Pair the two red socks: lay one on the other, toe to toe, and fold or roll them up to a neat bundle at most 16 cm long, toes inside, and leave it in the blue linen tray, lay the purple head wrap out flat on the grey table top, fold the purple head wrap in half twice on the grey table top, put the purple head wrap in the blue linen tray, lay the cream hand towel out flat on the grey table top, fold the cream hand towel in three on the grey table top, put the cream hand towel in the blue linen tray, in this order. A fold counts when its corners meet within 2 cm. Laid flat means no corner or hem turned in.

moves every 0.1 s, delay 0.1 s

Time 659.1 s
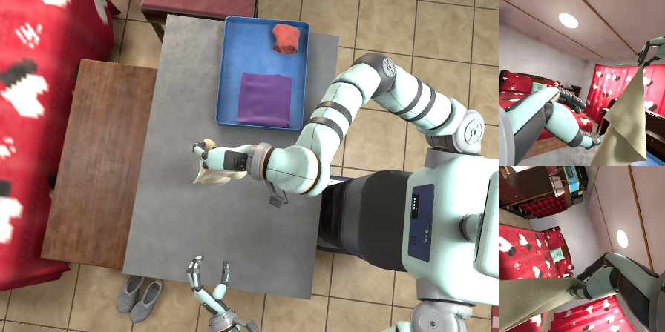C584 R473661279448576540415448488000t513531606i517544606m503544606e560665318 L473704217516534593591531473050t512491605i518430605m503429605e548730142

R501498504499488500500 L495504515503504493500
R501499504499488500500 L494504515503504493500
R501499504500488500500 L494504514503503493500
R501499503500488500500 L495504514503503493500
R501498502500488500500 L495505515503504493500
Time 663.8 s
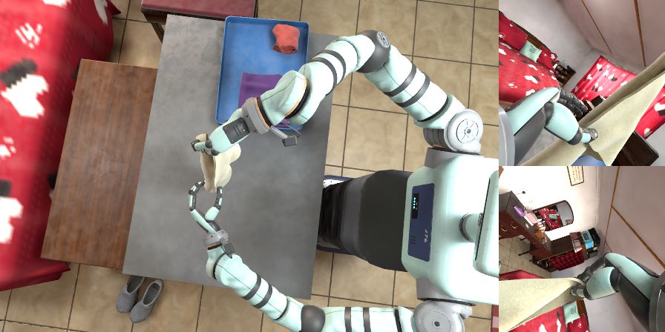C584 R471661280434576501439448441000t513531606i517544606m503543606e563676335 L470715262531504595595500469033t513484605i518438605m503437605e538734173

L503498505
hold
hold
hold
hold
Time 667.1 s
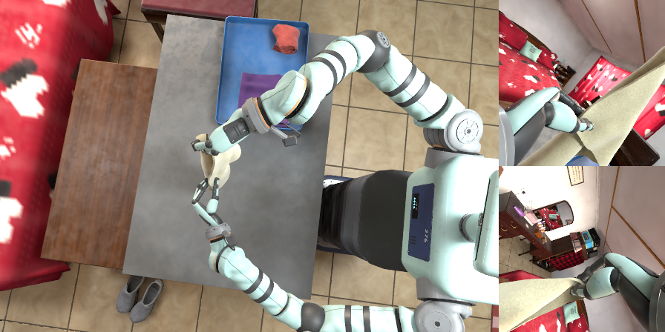C584 R471661280434575501439448441000t513531606i517544606m503543606e563676335 L471715266530504595595500470000t512469606i516456606m503457607e538734174

hold
hold
R500499502500502500500 L498497496497500504500
R497500504499504501500 L494495493495500507500
R495501505497505502500 L491494490493499509500
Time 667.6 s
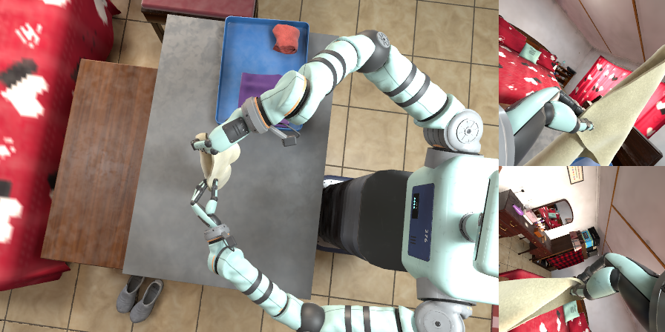C584 R471661281434575502437447442000t513531606i517544606m503543606e563676335 L470714264530508595595503470000t512469606i516456606m503457607e538733174

R493503507497507502500 L489493487491498511500
R492504508497508502500 L488491486490497512500
R492504507497508502500 L488490487490496512500
R492504506497508503500 L488491488490496512500
R492504506497508503500 L488491488490496512500
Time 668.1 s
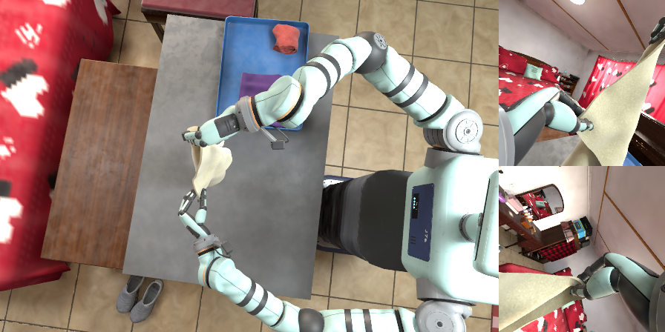C584 R466663285432573507432442455000t513531606i517544606m503544606e562678335 L462711258521530593595518473000t512469606i516456606m503457607e535726172

R491505507497507503500 L489490488490496512500
R490506506497507503500 L490490488490495512500
R490506505498508503500 L490489489490495512500
R491506504498508503500 L490488490491495511500
R491507504497508503500 L490488490491494511500e498485497
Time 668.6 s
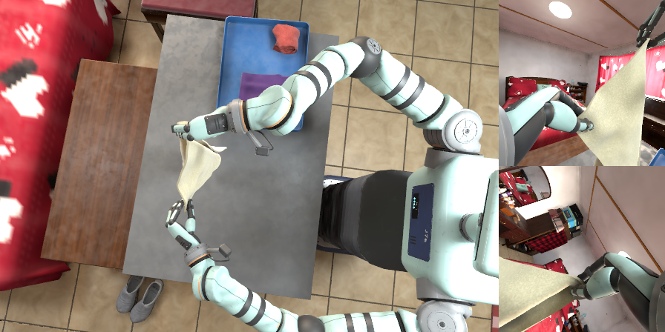C584 R459667289430570513430436468000t513531606i517544606m503544606e560681334 L455707251504551586591534476000t512469606i516456606m503457607e534719170

R491507505498507503500 L491489491491493512500
R491507505498507503500 L491488492491493512500
R491508504498508503500 L491488492491493511500
R491509503498508504500 L491488492491492511500
R491508503498507504500 L491488492491492511500
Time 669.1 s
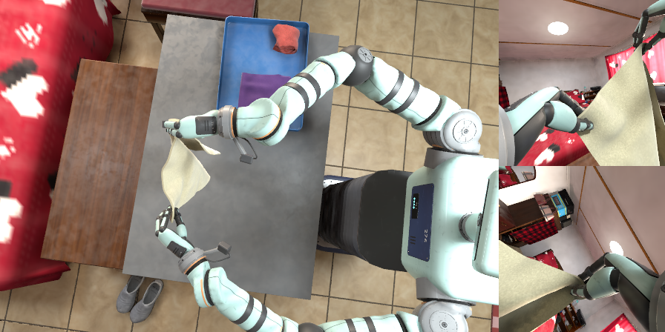C584 R453672292429567520430431481000t513531606i517544606m503544606e557685330 L448701246481563575585549480000t512469606i516455606m503457607e533712168

R491508501498507503500 L491487494491492510500
R491508501499508503500 L491488495491491510500
R491509501499507504500e494505488 L492488494492491511500
R491509502499507504500 L492488494492491511500
R491509501499507504500 L491487496492491510500
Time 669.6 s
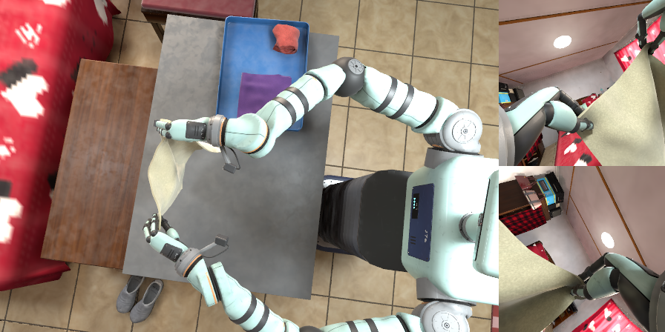C584 R447677294428563528433426493000t513531606i517544606m503544606e554688325 L441695241457568559576562483000t512469606i516455606m503457607e533706168

R491510500499507504500 L491488497493490510500
R490509500499508504500 L491488497493490510500
R490509499499507504500 L491487497493490510500
R491509498499506503500 L492487497494490510500
R493508499500506503500 L494489498495490509500
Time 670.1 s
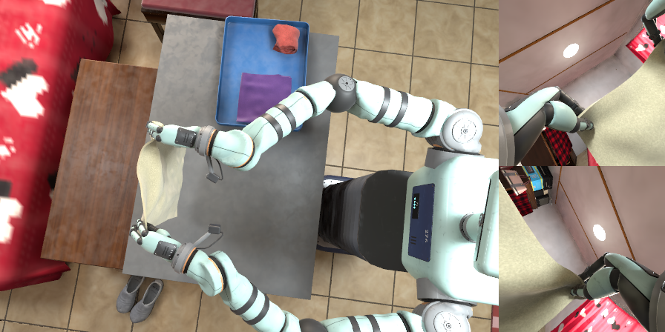C584 R441683294428559536438422504000t512531606i517544606m503544606e550692317 L435688239435565539566574487000t512469606i516455606m503457607e532704173

R496505499500505503500 L496492499496493507500
R498503499500503502500 L498494499497495504500
L500496500
L501498500500499501500
hold
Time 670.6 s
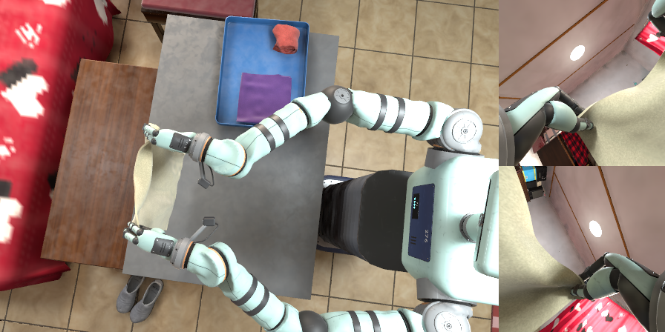C584 R438686294429557541440420508000t512531606i517544606m503544606e549694310 L432686238427561529561578489000t512469606i516455606m503457607e532704178

hold
hold
hold
hold
hold
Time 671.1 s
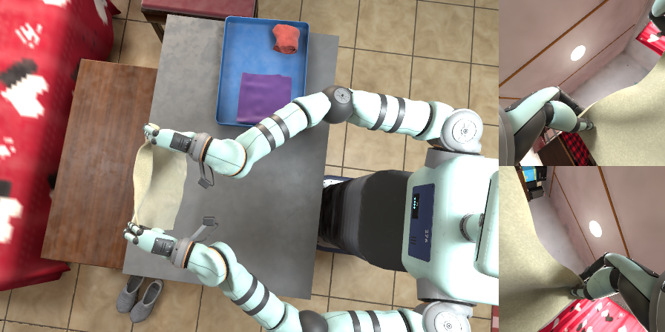C584 R438686294429557541440420508000t512531606i517544606m503544606e549694310 L432686238426561529561579489000t512469606i516455606m503457607e532704178

hold
hold
hold
hold
hold
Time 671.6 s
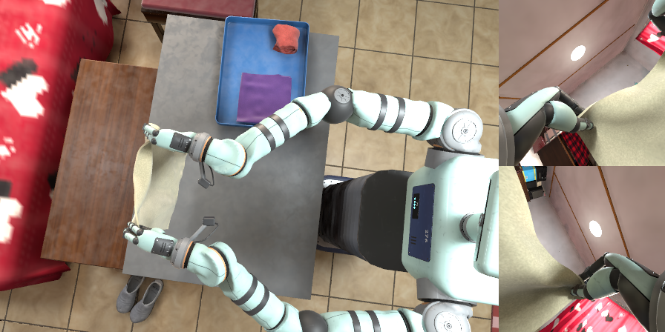C584 R438686294429557541440420508000t512531606i517544606m503544606e549694310 L432686238426561529561579489000t512469606i516455606m503457607e532704178

hold
hold
hold
hold
hold
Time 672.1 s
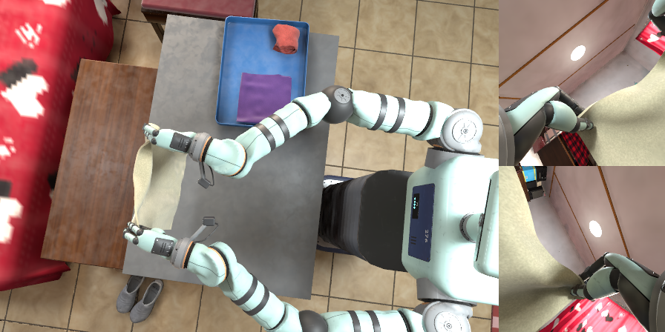C584 R438686294429557541440420508000t512531606i517544606m503544606e549694310 L432686238426561529561579489000t512469606i516455606m503457607e532704178

hold
hold
hold
hold
hold
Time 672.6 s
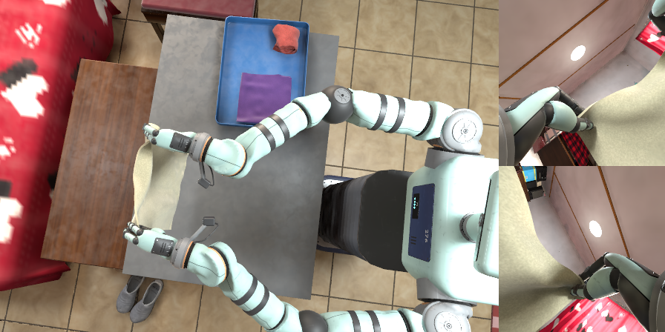C584 R438686294429557541440420508000t512531606i517544606m503544606e549694310 L432686238426561529561579489000t512469606i516455606m503457607e532704178

hold
hold
hold
hold
hold
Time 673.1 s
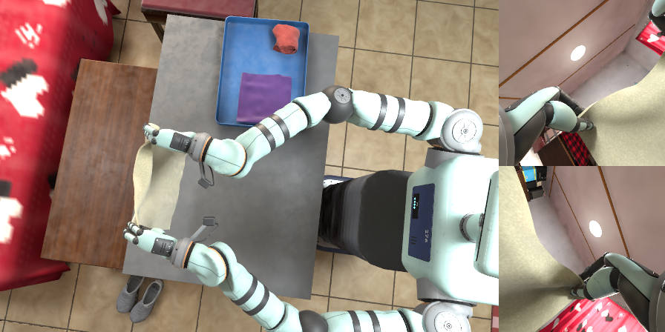C584 R438686294429557541440420508000t512531606i517544606m503544606e549694310 L432686238426561529561579489000t512469606i516455606m503457607e532704178

hold
hold
hold
hold
hold
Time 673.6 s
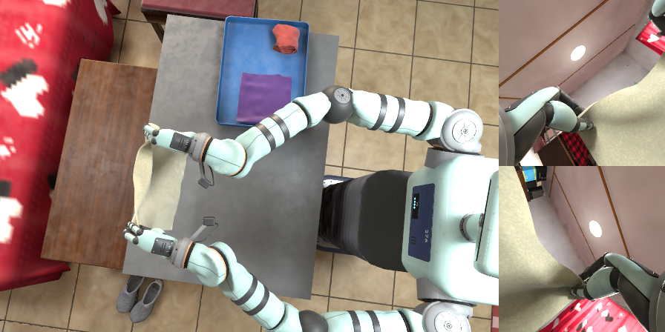C584 R438686294429557541440420508000t512531606i517544606m503544606e549694310 L432686238426561529561579489000t512469606i516455606m503457607e532704178

hold
hold
hold
hold
hold
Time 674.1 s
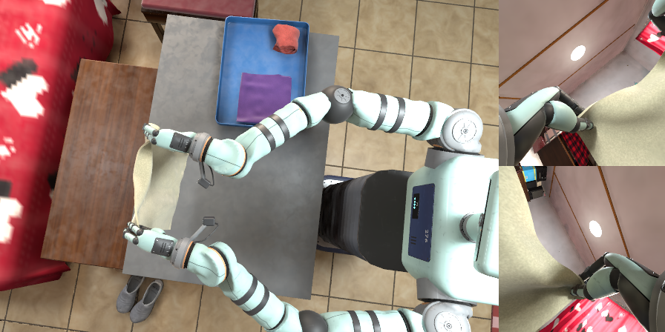C584 R438686294429557541440420508000t512531606i517544606m503544606e549694310 L432686238426561529561579489000t512469606i516455606m503457607e532704178

hold
hold
hold
hold
hold
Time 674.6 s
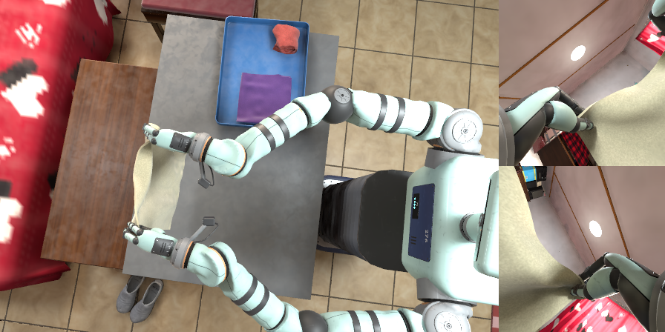C584 R438686294429557541440420508000t512531606i517544606m503544606e549694310 L432686238426561529561579489000t512469606i516455606m503457607e532704178

hold
hold
hold
hold
hold
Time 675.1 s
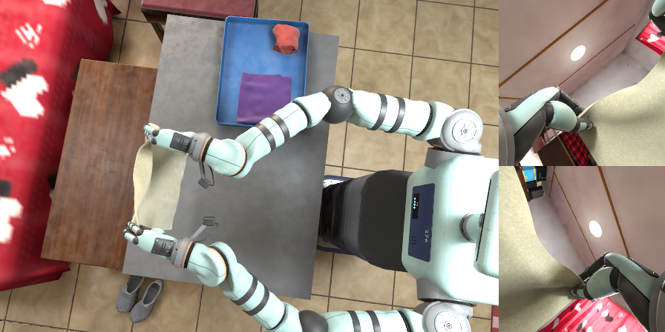C584 R438686294429557541440420508000t512531606i517544606m503544606e549694310 L432686238426561529561579489000t512469606i516455606m503457607e532704178

hold
hold
hold
hold
hold
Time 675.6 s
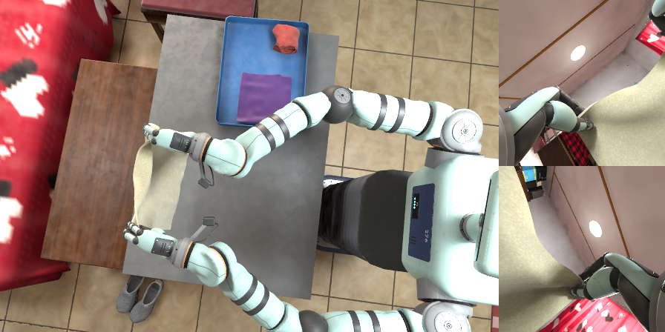C584 R438686294429557541440420508000t512531606i517544606m503544606e549694310 L432686238426561529561579489000t512469606i516455606m503457607e532704178

hold
hold
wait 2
R501499500 L502499500
R500504501499501500500 L501503500499500500500
R500510502499502501500 L500508499499499501500
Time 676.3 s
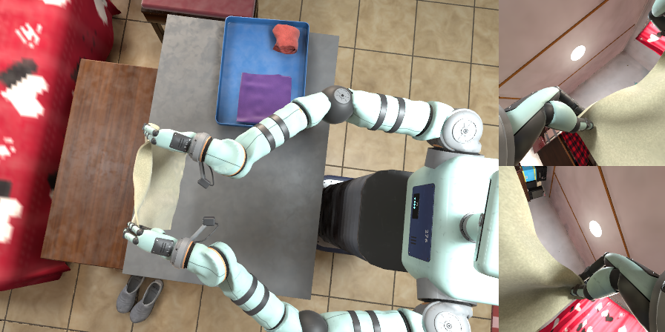C584 R438686294429557541440420508000t512531606i517544606m503544606e549694310 L432686238426561529561579489000t512469606i516455606m503457607e532704178

R499516502499502501500 L500514499
R499520502498502501500 L500519499499499500500
R501521502 L502521499499499500500
R505522501 L505521499
R511519500 L510519499
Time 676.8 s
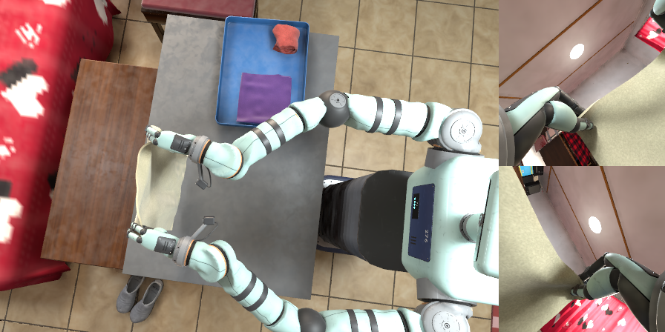C584 R437696295429557542442420512000t512531606i517544606m503544606e548700309 L431695237425561527561579489000t512469606i516455606m503457607e532710177

R516516499e502511514 L515516498e502517489
R518515498 L518515498
R518516498 L518516497
R518515498 L518515498
R518515498499500499500 L518515498500500499500
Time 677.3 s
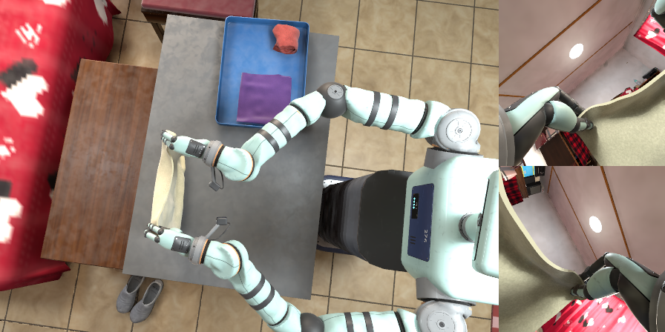C584 R444707294429557542442419512000t512531606i517544606m503544606e550707318 L438705236425561527560579489000t512468606i516455606m503457607e534721171

R518515498499500498500 L518515497
R519515498500501498500 L518515497499500498500
R518515497500501498500e504510507 L518515498499500498500e505510491
R518515497500500498500 L518515498500500498500
R518515498500500498500 L517516498500500498500
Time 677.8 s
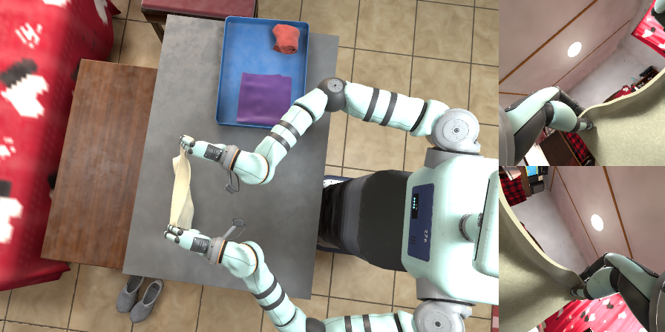C584 R454716293431559541440421512000t512531606i517544606m503544606e552715324 L448715235427563526562577489000t512469606i516455606m503457607e538730165

R517515498499500498500 L517516498
R517516498 L517516498499500499500
R517516498500500498500 L517516498499500498500
R517516498 L517516498500500498500
R516516498500501498500e505511503 L517516499
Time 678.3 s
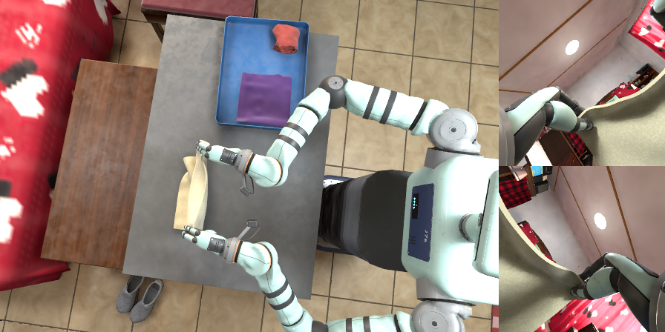C584 R463726292433562541437423512000t512531606i517544606m503544606e556722328 L457725234429565525565575488000t512469606i516455606m503457607e542738161

R515515498 L516515499500500499500
R514513498500500499500 L514513498500500498500
R511510499499500499500 L510510498
R507506500 L507506499e502501496
R504503500 L504503500
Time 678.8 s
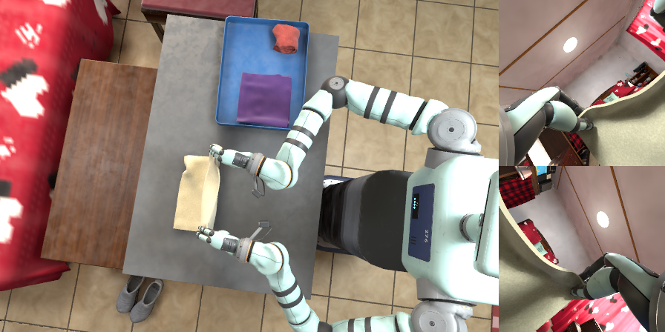C584 R470734291434564540435425513000t512531606i517544606m503544606e559729330 L464733233430567526567574489000t512469606i516455606m503457607e547745158

hold
hold
hold
hold
hold
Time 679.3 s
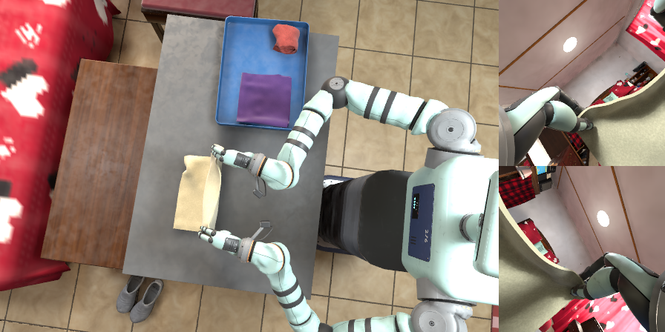C584 R471735291435564540435425514000t512531606i517544606m503544606e559730330 L465734233430567525567574488000t512469606i516455606m503457607e547745157

hold
hold
hold
hold
hold
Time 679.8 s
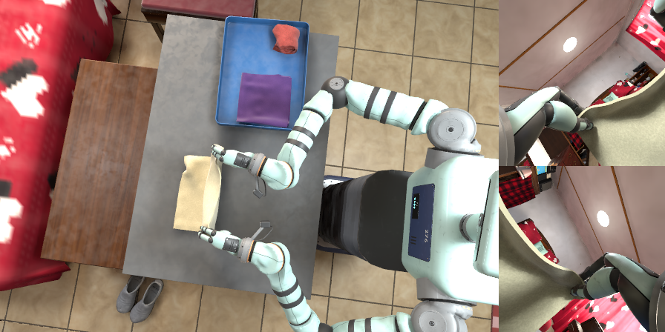C584 R471735291435564540435425514000t512531606i517544606m503544606e559730330 L465734233430567525567574488000t512469606i516455606m503457607e547745157

hold
hold
hold
B494500500
B482500500
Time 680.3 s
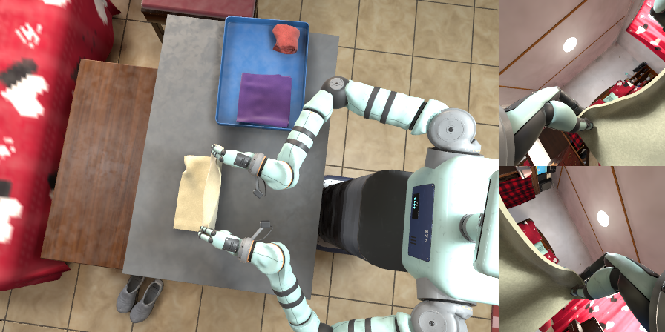C584 R471735291435564540435425514000t512531606i517544606m503544606e559730330 L465734233430567525567574488000t512469606i516455606m503457607e547745157

B467500499
B455500499
B448500499
B447500499
B453500500
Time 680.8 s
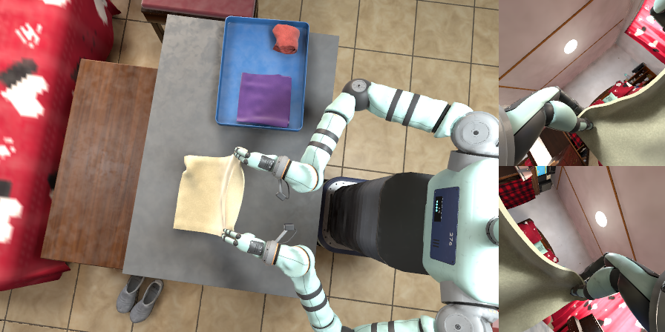C584 R491735289434564541435425514000t512531606i517544606m503544606e579730328 L485734231430567526566574488000t512469606i516455606m503457607e566745154

R494502501500500499500 L495502501499500499500 B463500500
R493503501 B478500499
hold
hold
hold
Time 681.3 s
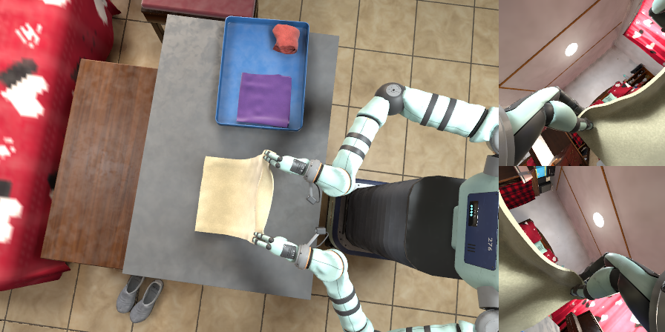C584 R508735287435564541435425514000t512531606i517544606m503544606e595729326 L502733229430567525566574488000t512469606i516455606m503457607e582744153

L502498499
hold
hold
hold
hold
